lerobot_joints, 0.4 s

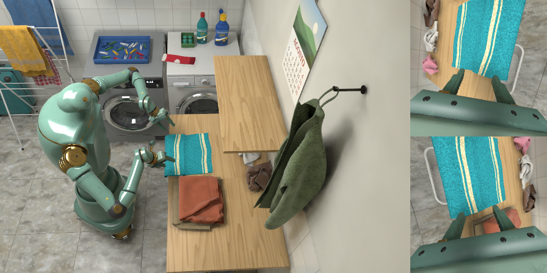R joints 61 43 -60 125 68 -95 2, 511 -124 962, 59 25 -76, 78 5 62, 62. L joints 76 49 -78 126 67 -83 6, 510 137 963, 59 -25 -76, -78 4 -62, 63. Torso joints 307. Base. Camera 615 -1070 2450, 6 60 -80, 100 -6 3
{"right_j1.pos": 61.2, "right_j2.pos": 42.7, "right_j3.pos": -60.4, "right_j4.pos": 125.3, "right_j5.pos": 67.8, "right_j6.pos": -95.2, "right_j7.pos": 1.7, "right_grip.pos": 57, "left_j1.pos": 76.1, "left_j2.pos": 49.2, "left_j3.pos": -77.6, "left_j4.pos": 126.1, "left_j5.pos": 67.1, "left_j6.pos": -83.4, "left_j7.pos": 5.7, "left_grip.pos": 57, "t1.pos": 306.9, "forward.pos": 0.0, "left.pos": 0.0, "turn_left.pos": 0.0}

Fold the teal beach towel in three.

{"right_j1.pos": 49.4, "right_j2.pos": 46.0, "right_j3.pos": -63.4, "right_j4.pos": 135.3, "right_j5.pos": 38.3, "right_j6.pos": -88.7, "right_j7.pos": 4.1, "right_grip.pos": 61, "left_j1.pos": 65.1, "left_j2.pos": 51.2, "left_j3.pos": -80.2, "left_j4.pos": 135.8, "left_j5.pos": 37.5, "left_j6.pos": -84.1, "left_j7.pos": 14.3, "left_grip.pos": 61, "t1.pos": 306.9, "forward.pos": -0.1, "left.pos": 0.0, "turn_left.pos": 0.0}
